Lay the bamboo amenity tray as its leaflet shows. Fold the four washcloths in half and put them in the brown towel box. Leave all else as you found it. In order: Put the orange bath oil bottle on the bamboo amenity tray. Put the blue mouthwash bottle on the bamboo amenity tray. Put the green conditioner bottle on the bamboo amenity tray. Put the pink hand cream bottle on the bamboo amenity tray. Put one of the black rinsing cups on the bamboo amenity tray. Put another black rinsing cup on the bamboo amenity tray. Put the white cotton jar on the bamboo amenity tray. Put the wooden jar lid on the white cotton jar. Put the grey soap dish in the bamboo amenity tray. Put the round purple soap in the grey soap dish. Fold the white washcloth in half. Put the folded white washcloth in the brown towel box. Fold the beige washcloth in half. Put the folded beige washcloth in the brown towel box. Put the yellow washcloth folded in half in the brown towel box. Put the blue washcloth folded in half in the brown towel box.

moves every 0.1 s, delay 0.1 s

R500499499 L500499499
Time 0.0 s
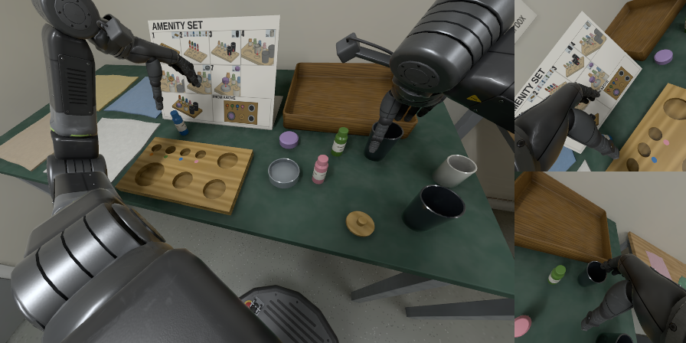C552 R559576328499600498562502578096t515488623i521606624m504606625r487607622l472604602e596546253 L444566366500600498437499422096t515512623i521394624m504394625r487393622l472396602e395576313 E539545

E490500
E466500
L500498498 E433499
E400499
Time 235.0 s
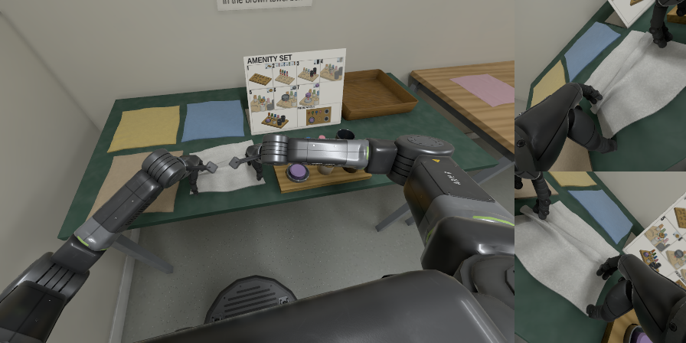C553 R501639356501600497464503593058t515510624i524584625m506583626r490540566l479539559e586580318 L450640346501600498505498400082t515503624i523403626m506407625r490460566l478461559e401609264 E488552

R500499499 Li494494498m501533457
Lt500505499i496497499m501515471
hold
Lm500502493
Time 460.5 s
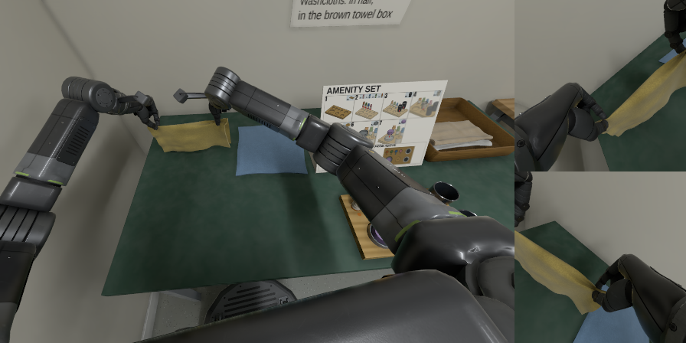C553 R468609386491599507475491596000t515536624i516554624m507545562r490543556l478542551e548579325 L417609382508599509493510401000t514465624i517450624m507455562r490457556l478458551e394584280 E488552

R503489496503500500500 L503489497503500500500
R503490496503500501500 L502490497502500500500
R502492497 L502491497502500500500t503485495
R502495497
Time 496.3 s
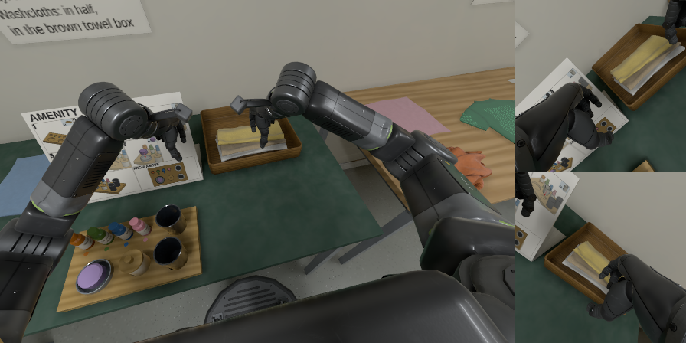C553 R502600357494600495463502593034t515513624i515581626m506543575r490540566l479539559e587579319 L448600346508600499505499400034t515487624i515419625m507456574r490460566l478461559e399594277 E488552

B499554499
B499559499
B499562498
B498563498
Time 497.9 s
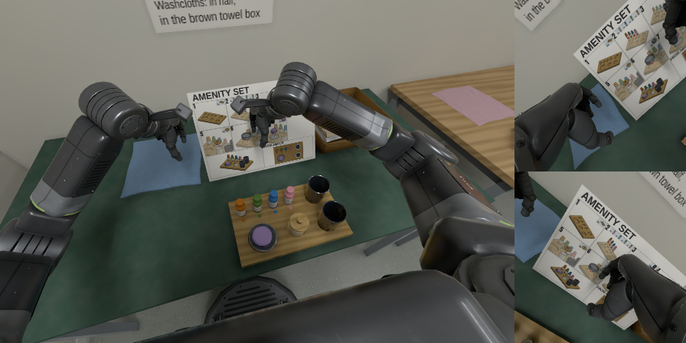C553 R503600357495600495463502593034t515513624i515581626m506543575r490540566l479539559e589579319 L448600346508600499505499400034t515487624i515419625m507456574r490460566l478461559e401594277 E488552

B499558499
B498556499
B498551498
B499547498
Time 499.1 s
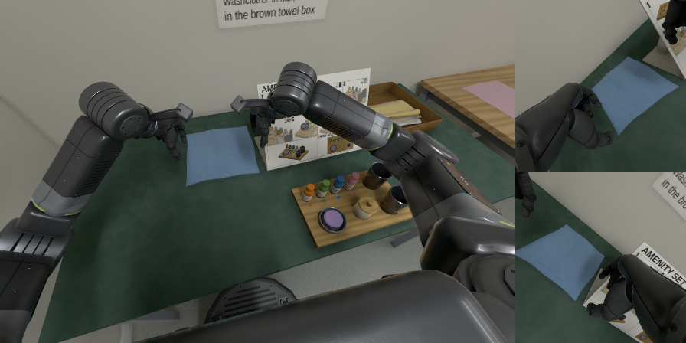C553 R503600357495600495463502593034t515513624i515581626m506543575r490540566l479539559e587580318 L449600346508600499505499400034t515487624i515419625m507456574r490460566l478461559e399594277 E488552

hold
hold
hold
hold
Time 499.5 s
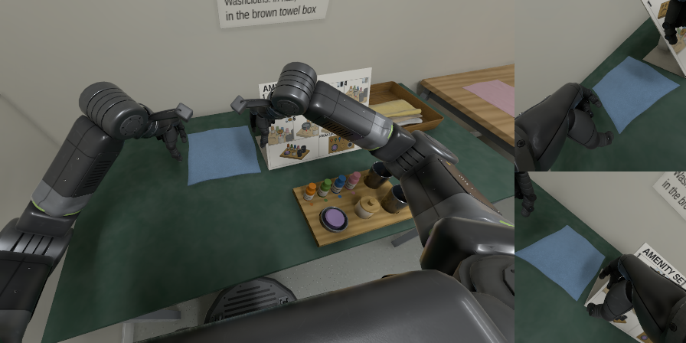C553 R503600357495600495463502593034t515513624i515581626m506543575r490540566l479539559e586580318 L449600346508600499505499400034t515487624i515419625m507456574r490460566l478461559e397594277 E488552

hold
hold
hold
hold
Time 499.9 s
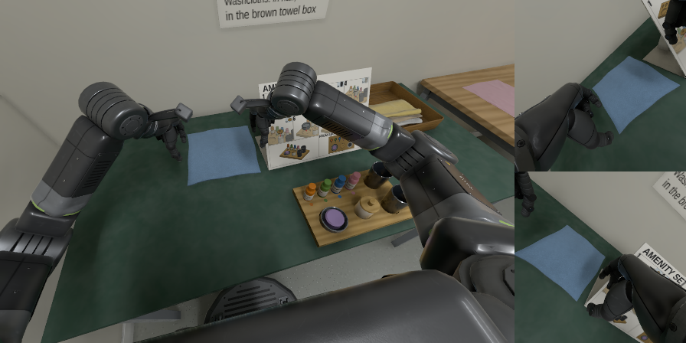C553 R503600357495600495463502593034t515513624i515581626m506543575r490540566l479539559e586580318 L448600346508600499505499400034t515487624i515419625m507456574r490460566l478461559e397594277 E488552

R494503503500501499500t500502500i500498500 L496503504500501499500t500499500i500502500
R487507507501502498500t500503500i500497500 L491508509500501497500t500498500
R481511511501503497500t501508499i501492499m500500498r500500499l500500499 L486512513500502496500t500492499i500508499m500500498r500500498l501500499
R479513514502504496500t500502500i500498500m501500500r500500501l500499500 L484515516500502496500t500499500i500501500m499500500r501500500l501500501
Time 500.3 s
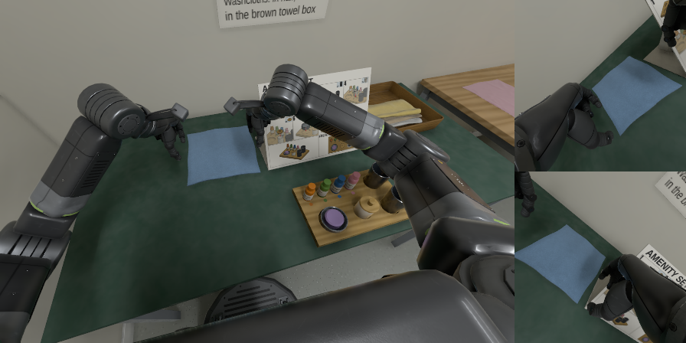C553 R500602359496600496465502594031t515515624i515579626m506543575r490540566l479539559e582580319 L446603348510599499504498400032t515486624i515421625m507456574r490460566l478461559e396594276 E488552

R478517518502505495500 L484517521501503495500t500494499i500507499m500500499r500500499l501500500
R479520522502505495500m500500501r500500501l500500501 L485520525501503494500t500502500i500497500m500500501r500500501l500500501
R482520526502504495500 L487523528500503494500
R486520528502504495500i500501500 L489524530500503495500
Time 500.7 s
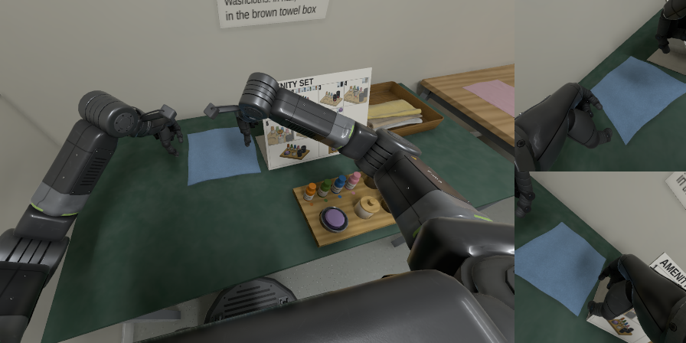C553 R491609367503600498471503596029t515516624i515577626m506543574r490540566l479539560e571581322 L441610358518598498499498400026t515482624i515425625m506456573r490460566l479461559e396596273 E488552

R489521529502504495500 L493523531501503495500
R491523529502503495500 L497522531501502495500
R492524527502502496500 L500523529501502496500
R493526526502502497500 L502524527501502497500
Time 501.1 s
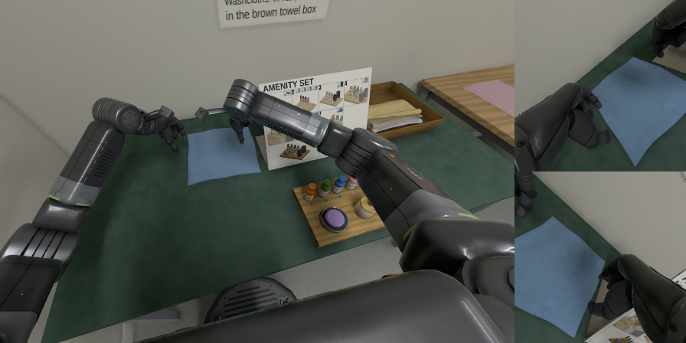C553 R487620380511599499476504597029t515516624i515578626m506543574r490540566l479539560e558582324 L438622372525597497495498400030t515484624i515422625m506456574r490460566l478461559e402597277 E488552

R497528523 L504527524501501498500
R502530520e490505498 L506527521
R506529516501500500500 L506526516
R507526513 L506523512
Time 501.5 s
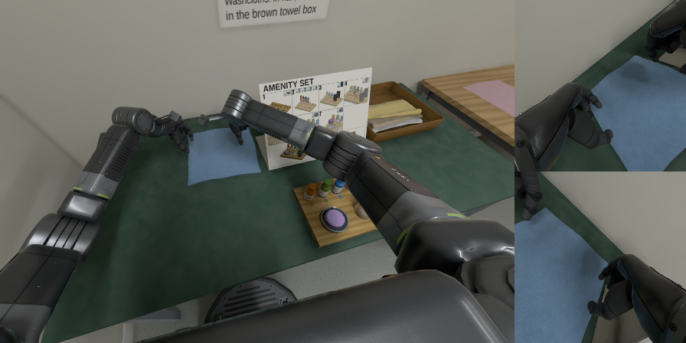C553 R486630388513599500477503597029t515516624i515578626m506543574r490540566l479539560e554583323 L440632380527596497494498400030t515484624i515422625m506456574r490460566l478461559e407598280 E488552

R506523508 L506521506
R504521505 L506519502
R502518501 L504516500
R501515500 L502514499
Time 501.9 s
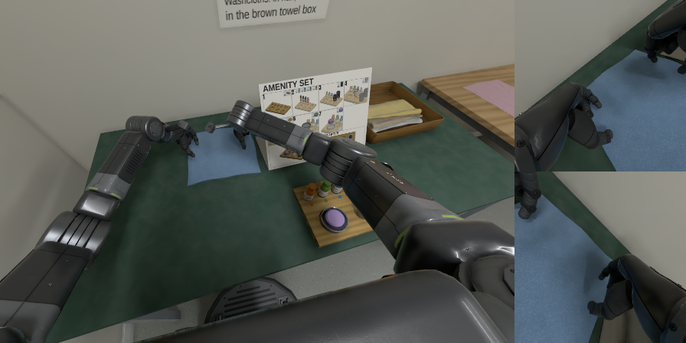C553 R488641391513599500477503597029t515516624i515578626m506543574r490540566l479539560e552587321 L442641383527596497494499400030t515484624i515422625m506456574r490460566l478461559e412600282 E488552

R501511500 L501511498
R501507500 L502508498
R501503499
R501500499
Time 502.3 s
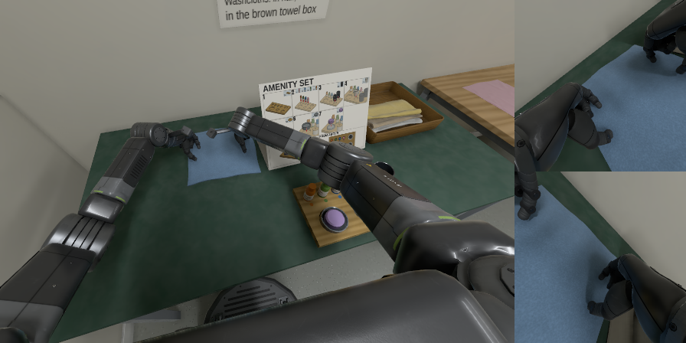C553 R488645392513599500477503597029t515516624i515578626m506543574r490540566l479539560e551589321 L442645382527596497494499400030t515484624i515422625m506456574r490460566l478461559e413601282 E488552

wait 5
R501498500
hold
hold
hold
R501500499 L501500499
R501502499 L501502499
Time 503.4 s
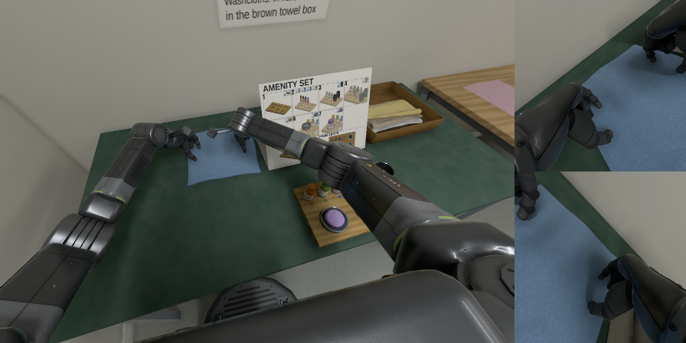C553 R488645392513599500477503597029t515516624i515578626m506543574r490540566l479539560e551589321 L442645382527596497494499400030t515484624i515422625m506456574r490460566l478461559e413601282 E488552

R501504499 L502504499
R501504499 L502504499
R501503499 L502503499
R501504499 L502503499
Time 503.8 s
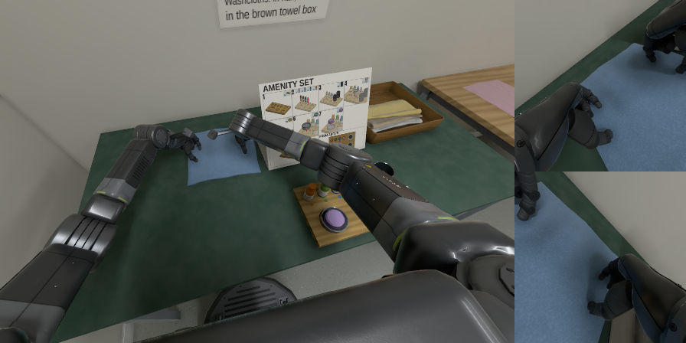C553 R488646392513599500477503597029t515516624i515578626m506543574r490540566l479539560e551589320 L442647382527596497494499400030t515484624i515422625m506456574r490460566l478461559e413601282 E488552

R501505499 L502504499
L502505499t500500501
hold
R502505499 Li500500501
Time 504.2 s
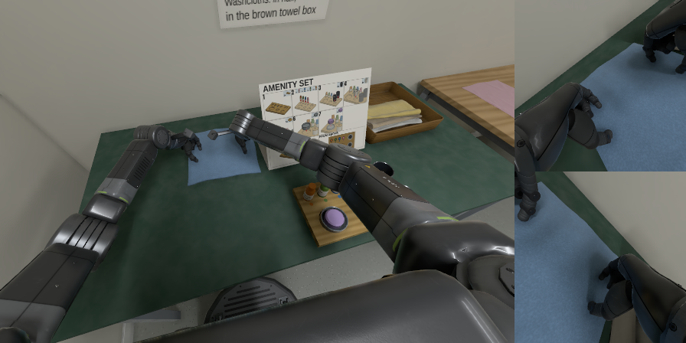C553 R488647393513599501477502597029t515516624i515578626m506543574r490540566l479539560e550589321 L442647383527596498494499400030t515484624i515422625m506456574r490460566l478461559e414602283 E488552

hold
Lt501500500
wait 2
Rt500505500i500495500 Lt501495500i500506500
hold
Ri500494500 Li500506500
Lt501499500i500508500
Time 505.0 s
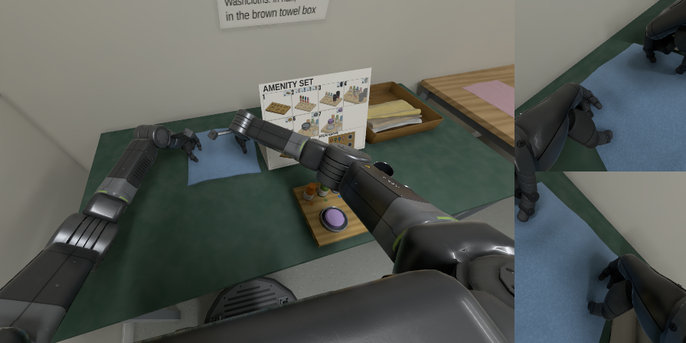C553 R488647393512599501477502597029t515516624i514577626m506543574r490540566l479539560e550589321 L442647383527596498494499400029t514484625i515424626m506456574r490460566l478461559e414601283 E488552

Rt501501500i501493500 Lt501495500i501506499
R502504499t501503499i501495499 Lt501490499i501510498m500500498r500500498l501500498
Rt501508499i502491498m500500498r500500498l500500498 L501504498t502485498i502514497m500500497r500500497
R502505499t501513498i502487497m500500497r500500497l501500497 Lm500500497l501500497
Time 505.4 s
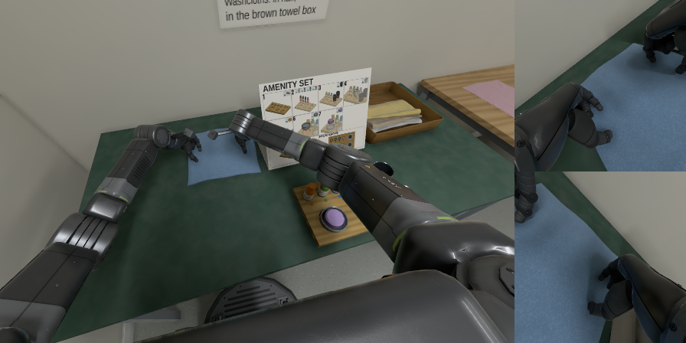C553 R488647393512599501477502597029t515516624i515576626m506543574r490540566l479539560e550589321 L443647383527596497494499400025t514484625i515431625m506456573r490460565l479461559e414601283 E488552

Rm500500497 Lm500500497r500500497
Rm500500497r500500497l501501497 Lt501487498i500504499m500500497r500500497l500500498
Rt501512499i500495500m500500497r500500497 L501504501t501488498m500500497l500500498
Rt501512499m500500497l500500498 Lt501488498i500503499m500500497r500500497l500500498
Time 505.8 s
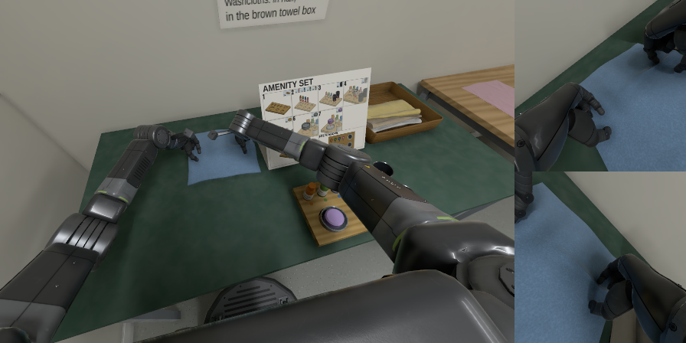C553 R488647393513599500477503597021t515518624i516566623m506543570r490540563l479540556e550589321 L442647383527596497494498400014t515478624i517441623m507456569r490460562l479460556e414601283 E488552

R502505501i500496500m500500497r500500497l500500498 L501504502m500500497l500499498
Rt501513498i500495499m500500497l500500498 Lt501488498i500502500m500500497r500499497l500499498
Rt502513498i501494499m500500497r500500497l500501498 Lm500500497r500499497l500499498
R502505501m500500497r500501497l500501498 Li500501500l500499498
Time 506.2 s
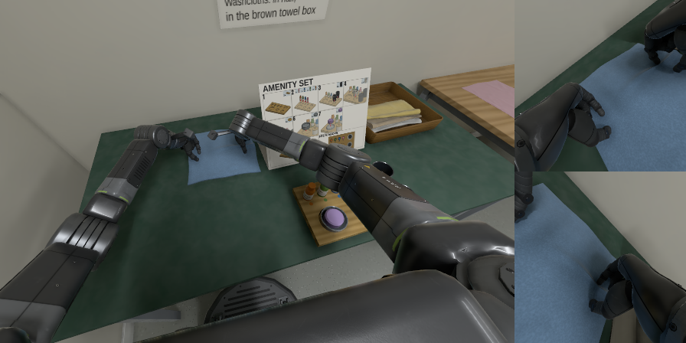C553 R488647393513599500477503597018t514521624i516564624m506543566r490540560l479540554e550590322 L442647383527596497494498400012t515477624i517443623m507456565r490459559l478459553e414601283 E488552

Rt502513498m500501498l500501498 Lt501488498i500502500m500499498r500499498l500499498
Ri500496499m500501498 Lt501488498
Rt502513498r499501499l500501499 L501505501i500502500r500499499
Rm500501499 Lt500488498i500502500r499498499
Rt502513498i500497500r499501499 Li500503500
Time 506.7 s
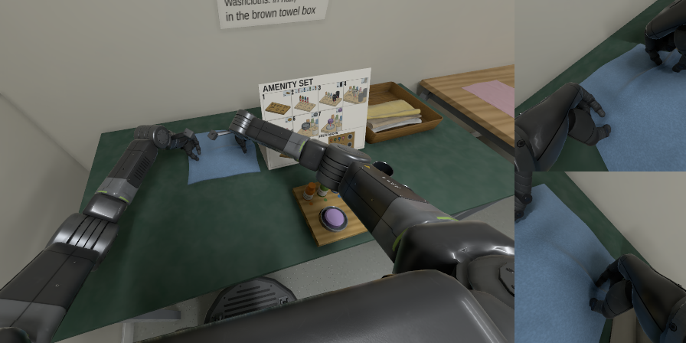C553 R488647393513599500477503597015t514522624i516560623m506544563r490541557l478542551e550590322 L442647383527596497494498400009t515474624i517445623m507455563r490458556l478458551e414601283 E488552

Rt502513498r500502499 L501504502t500488497i500503499
Ri500497499 Lt501487497
Rt502514498i501496499 Li501503499
L501504502i500502500
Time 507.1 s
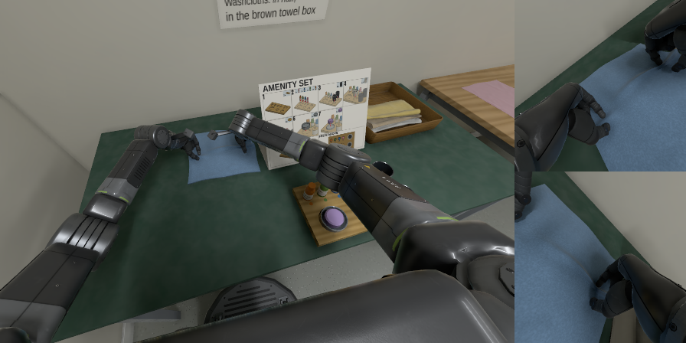C553 R488647393513599500477503597013t514523624i516558623m506545563r490543556l478542551e550590322 L443647383527596497494498400005t515471624i517447622m507455563r490457556l478458551e414601283 E488552

Ri500497499
Rt502517496i500495498 Lt500488498i500504499
R502504502t502519495i500492497 Lt501486497i501506498
R502503502t502520495i501493498 L500503501t501486496
Lt501485496i501506498
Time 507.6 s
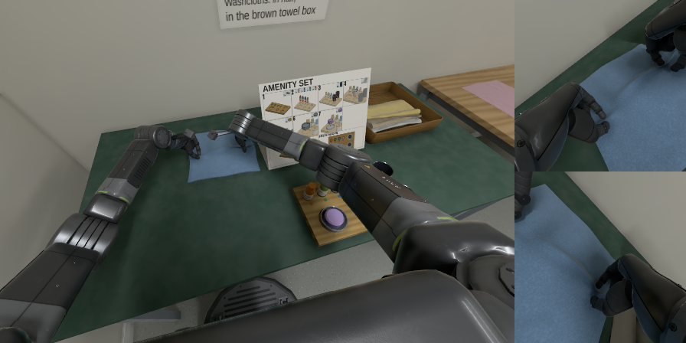C553 R488647393513599500477503597005t514529624i517554622m506545563r490543556l478542551e550590322 L443647383527596497494499400000t516468624i517450622m507455563r490457556l478458551e414602283 E488552

L500503501i501507498
Ri501495498
R501503501t502511497 Lt500485495i501508497
Ri501494498 L500502501t501484495
hold
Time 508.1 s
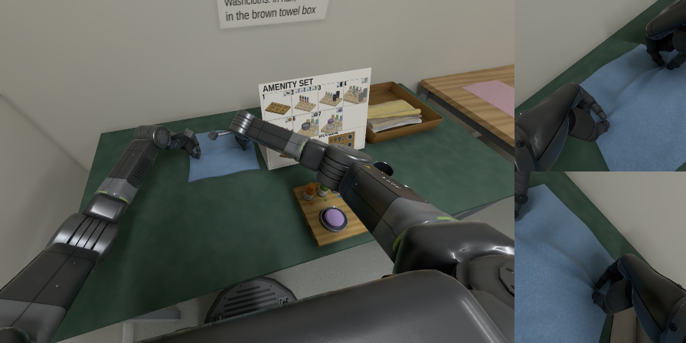C553 R488647393513599500477503597000t515534623i517553622m506545563r490543556l478542551e550590321 L443647383527596497494499400000t516467624i517450623m507455563r490457556l478458551e414602283 E488552

hold
Rt502512497i501493498
Li502508496
R501502500
Rt502513496 L500501500
R501501501i501492497 L500500500
R501499500 L500498500t500485495
R501497500 L499497500
